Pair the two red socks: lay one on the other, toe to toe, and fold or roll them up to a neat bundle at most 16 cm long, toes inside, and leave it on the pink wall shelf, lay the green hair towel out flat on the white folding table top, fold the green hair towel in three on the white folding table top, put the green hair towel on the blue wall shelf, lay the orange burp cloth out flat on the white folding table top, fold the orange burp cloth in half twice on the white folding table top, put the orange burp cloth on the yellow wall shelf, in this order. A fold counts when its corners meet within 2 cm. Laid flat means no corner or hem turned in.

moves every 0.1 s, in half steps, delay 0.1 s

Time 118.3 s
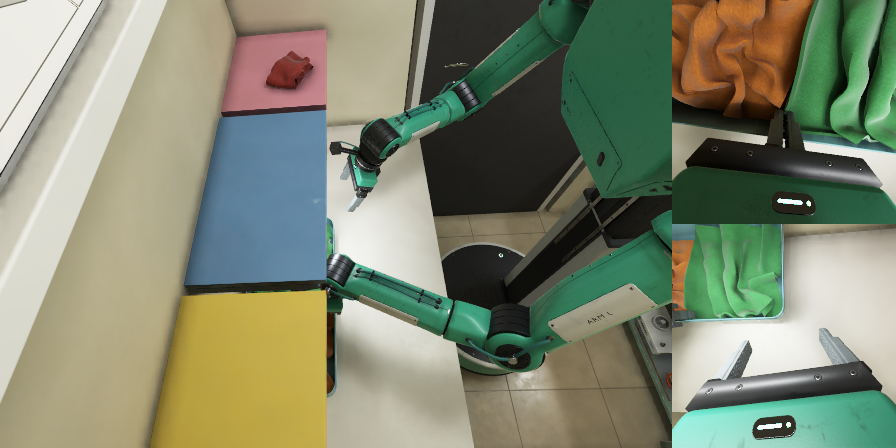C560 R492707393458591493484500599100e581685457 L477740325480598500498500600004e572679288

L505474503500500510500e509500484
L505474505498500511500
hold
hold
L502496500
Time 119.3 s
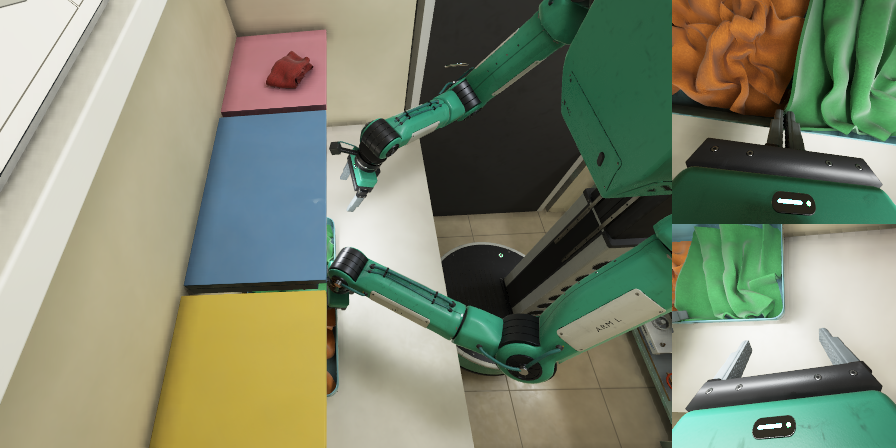C560 R492707393458591493484500599100e581685457 L478733326469595499498500600004e577680283

L523454495500500518500
L521456495500500518500
L521456493500498516500
L523458491499500513500
L525456490499500506500
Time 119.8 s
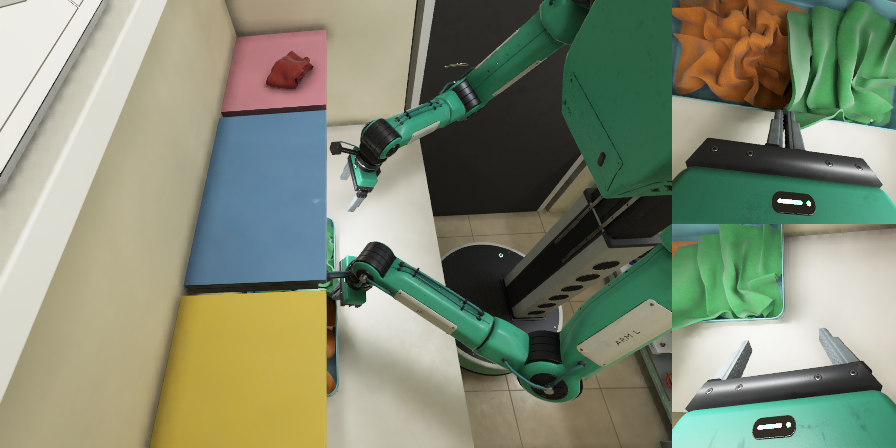C560 R492707393458590493484500599100e581685457 L484721325455589499498500600004e586682276

L526456488
L528456486500500502500
L529456481499500504500
L528458479
L526458478
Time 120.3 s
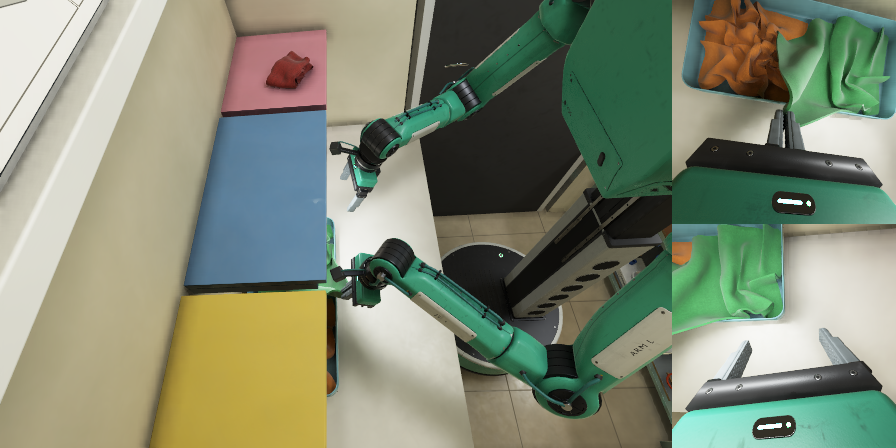C560 R492707393458590493484500599100e581685457 L490710321452588499498500600004e591682269

L524458478500500502500
L521460477499500504500
L517464476e506488472
L515468476500498502500
L513468475
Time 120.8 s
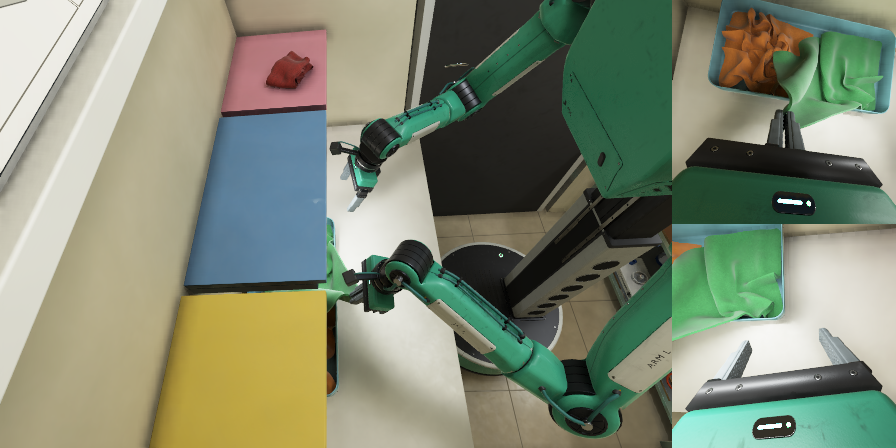C560 R492707393458590493484500599100e581685457 L495701315450587499498500600004e594680262

L513472475500496500500
L508472474
L508474474498496500500
L508472472
L508474472500496500500
